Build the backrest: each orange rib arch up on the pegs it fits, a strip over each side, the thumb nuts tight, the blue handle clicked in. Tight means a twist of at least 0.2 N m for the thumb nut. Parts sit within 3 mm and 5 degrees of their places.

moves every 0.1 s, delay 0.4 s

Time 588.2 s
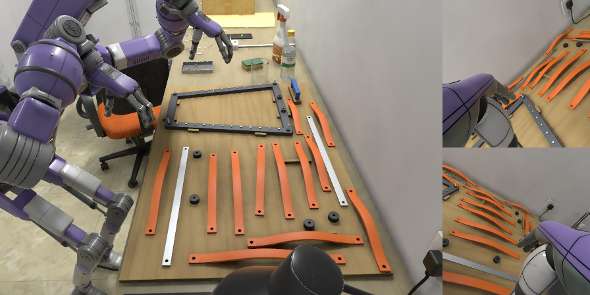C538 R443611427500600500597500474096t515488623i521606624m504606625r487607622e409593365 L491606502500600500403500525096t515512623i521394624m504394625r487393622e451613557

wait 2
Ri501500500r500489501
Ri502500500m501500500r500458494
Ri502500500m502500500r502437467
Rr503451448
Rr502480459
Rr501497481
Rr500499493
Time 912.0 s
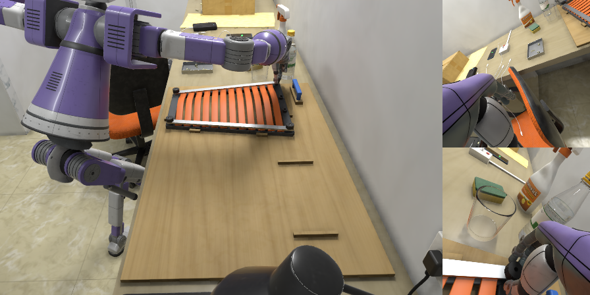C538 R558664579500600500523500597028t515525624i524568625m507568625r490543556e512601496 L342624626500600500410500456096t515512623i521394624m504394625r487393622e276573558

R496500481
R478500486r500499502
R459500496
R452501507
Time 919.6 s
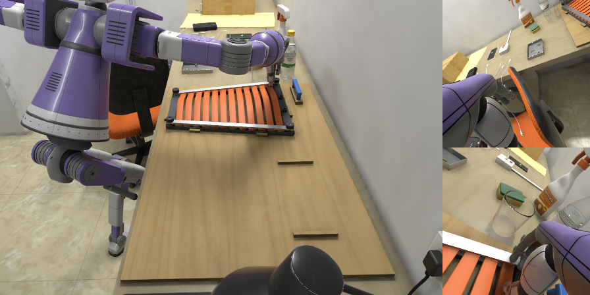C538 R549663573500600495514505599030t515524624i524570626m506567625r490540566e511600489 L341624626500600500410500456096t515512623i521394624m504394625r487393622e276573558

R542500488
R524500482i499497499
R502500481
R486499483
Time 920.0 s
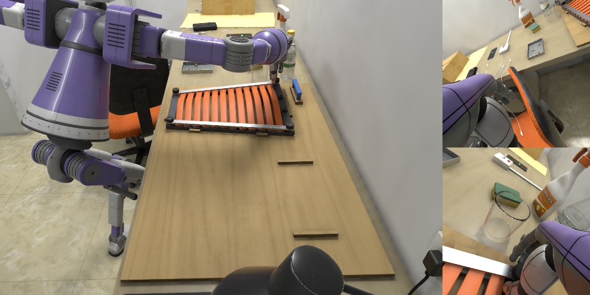C538 R557664578499600495513505599033t515524624i524570626m506573626r490540566e512602497 L342624626500600500410500456096t515512623i521394624m504394625r487393622e276573558

R466500492
R453500502
R456502514
R470504521i501503501m501505502
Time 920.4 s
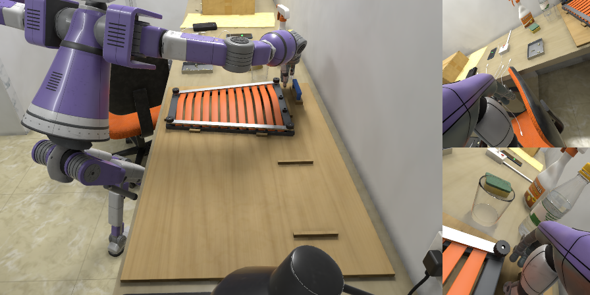C538 R565664572499600495513505599031t515524624i524570625m506570625r490540566e513604500 L342624626499600500410500456096t515512623i521394624m504394625r487393622e276573558

R495504522m501507502
R514501517m500501500
R535500507e504506527
R547499498i500499500e503505529
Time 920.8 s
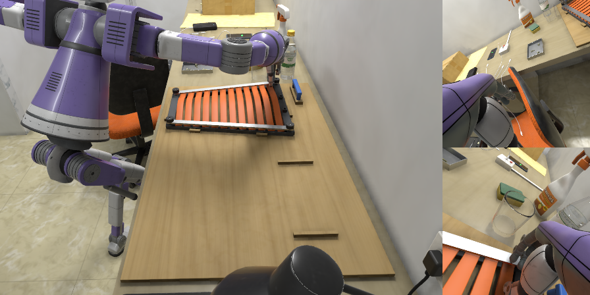C538 R549663573500600495514505599030t515524624i524569625m506568625r490540566e511600489 L342624626500600500410500456096t515512623i521394624m504394625r487393622e276573558

R543499488
R524501482
R503500480
R486499483
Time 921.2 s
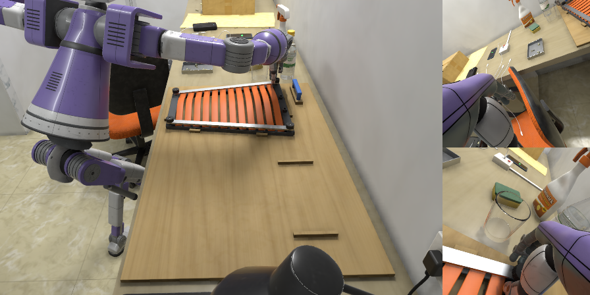C538 R557664578499600495513505599033t515524624i524571626m506572626r490540566e512603497 L342624626499600500410500456096t515512623i521394624m504394625r487393622e276573558

R466499492
R453500503
R455502514i501504500
R470504521
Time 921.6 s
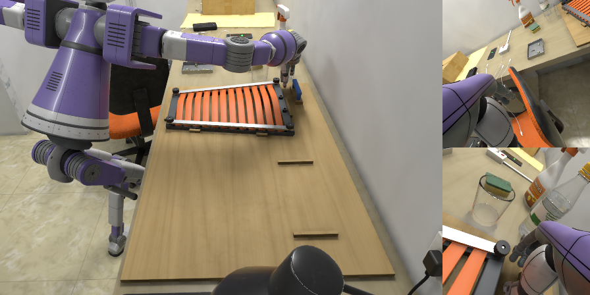C538 R564664571499600495513505599031t515524624i524570626m506570625r490540566e513604500 L342624626499600500410500456096t515512623i521394624m504394625r487393622e276573558

R496503521i500501500m501505502
R514500517
R534500506m501500500
R547500498m500499500
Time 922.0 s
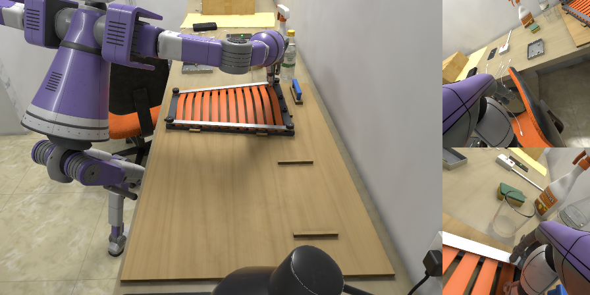C538 R549663573500600495514505599030t515524624i524569625m506568624r490540566e511600489 L342624626500600500410500456096t515512623i521394624m504394625r487393622e276573558

R543500488
R524500482
R503500480e500493486
R486500483
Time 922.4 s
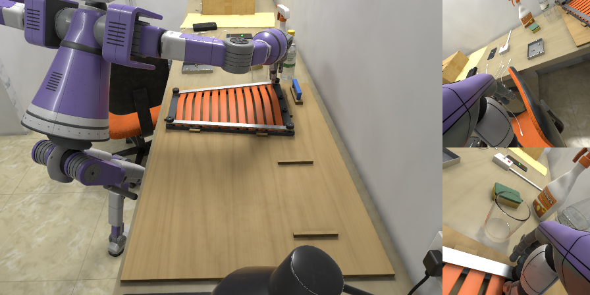C538 R557664578499600495513505599032t515524624i524570625m507572626r490540566e512603497 L342624626500600500410500456096t515512623i521394624m504394625r487393622e276573558

R466500492
R452500502
R453501514
R471504521m501506501
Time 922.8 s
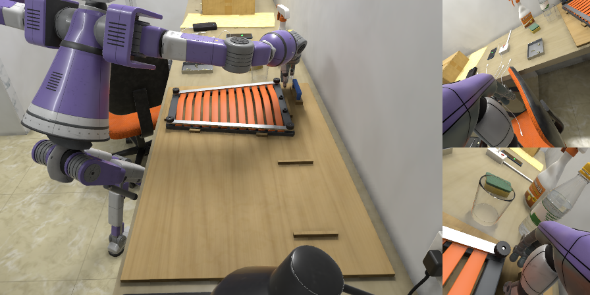C538 R564664571499600495513505599031t515524624i524570625m506570625r490540566e512604500 L342624626499600500410500456096t515512623i521394624m504394625r487393622e276573558

R495504522m501505501
R514501517m500501500
R535499507
R547499498
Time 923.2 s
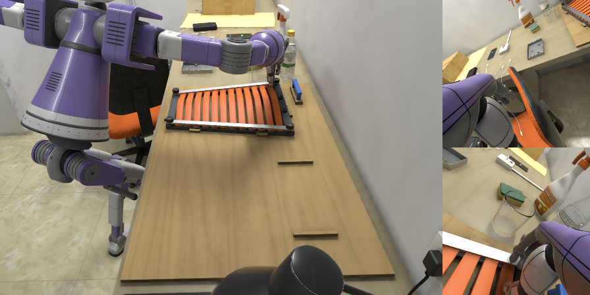C538 R549663573500600495514505599030t515524624i524570625m506568625r490540566e511600489 L341624626500600500410500456096t515512623i521394624m504394625r487393622e276573558

R541500488
R524501482
R503500480
R486499483
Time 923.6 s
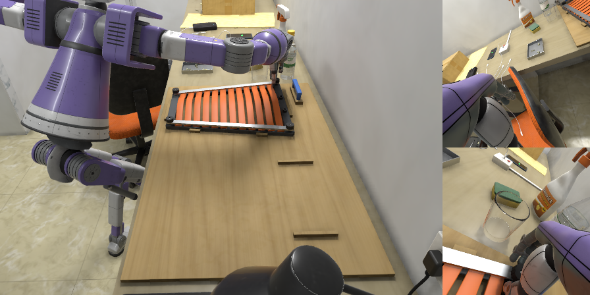C538 R557664578499600495513505599032t515524624i524570625m507571625r490540566e512603498 L342624626499600500410500456096t515512623i521394624m504394625r487393622e276573558

R466499492
R452500502
R453502514
R469504522
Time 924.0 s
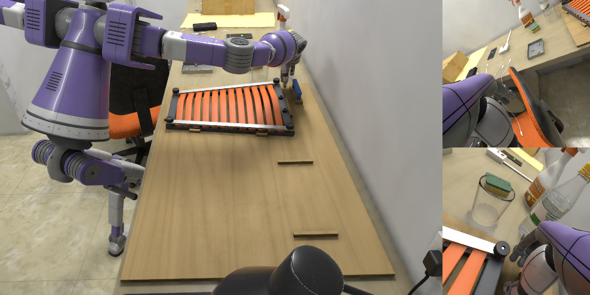C538 R565664572499600495513505599031t515524624i524570625m506570625r490540566e512605500 L342624626499600500410500456096t515512623i521394624m504394625r487393622e276573558

R496503522m501506502e504504517
R513501517500499500500m500501500
R523500512503493500500
R526501507505485500500
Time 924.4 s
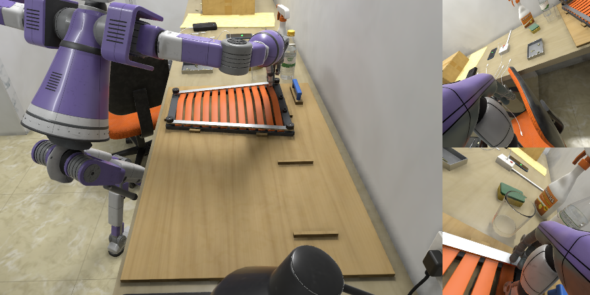C538 R548663573500600495514505599030t515524624i524569625m506568624r490540566e510601489 L341624626500600500410500456096t515512623i521394624m504394625r487393622e276573558

R519501503504476500500
R508501501502472500500
R501500501501479499500
R499500500500491499500
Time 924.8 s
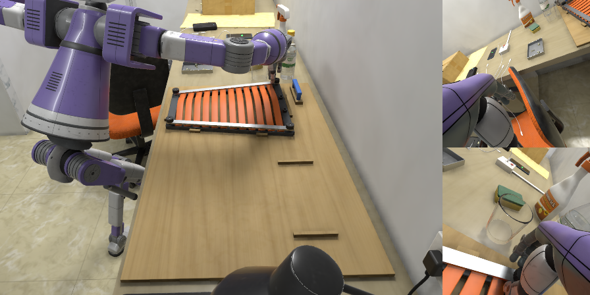C538 R553664579500600496510504599031t515524624i524570625m506570625r490540566e512603497 L342624626499600500410500456096t515512623i521394624m504394625r487393622e276573558

hold
hold
hold
hold
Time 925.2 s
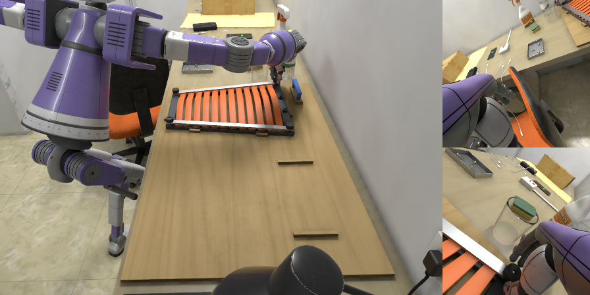C538 R557664580500600501476499597031t515524624i524570625m506570625r490540566e513607509 L342625626499600500410500456096t515512623i521394624m504394625r487393622e276573558

R500500500500503500500
R500500499500508500500
R500500499500522500500
R502500499499533500500
R510499495498526500500
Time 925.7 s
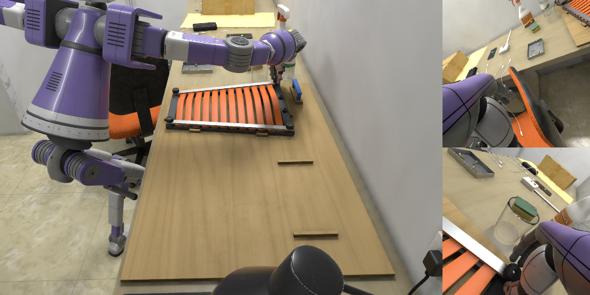C538 R557664580500600500476500597031t515524624i524570625m506570625r490540566e513607509 L342625626499600500410500456096t515512623i521394624m504394625r487393622e276573558

R520499490496511501500
R522500485
R516500482498500500500
R502500481
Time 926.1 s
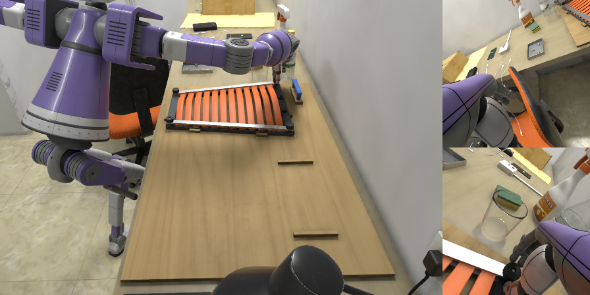C538 R558664579500600499509501600031t515524624i524570625m506570625r490540566e512605501 L342624626500600500410500456096t515512623i521394624m504394625r487393622e276573558

R486499484
R466500492
R452500502
R454502514
